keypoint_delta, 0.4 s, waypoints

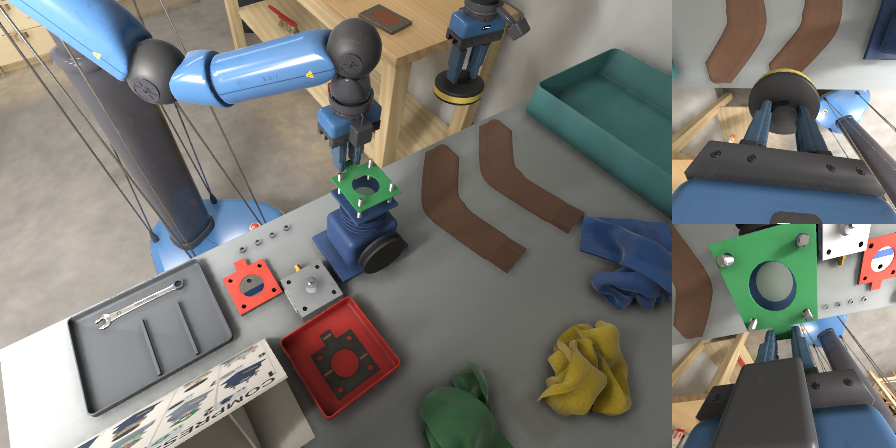R 20 521 507, -2 100 4, -86 0 -51, 23. L 264 482 717, 0 100 0, -93 0 -37, 36. Base. Camera 1589, 0 82 57, 100 0 0

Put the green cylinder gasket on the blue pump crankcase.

R500528498480501490520501514 L500499499533500514466500487
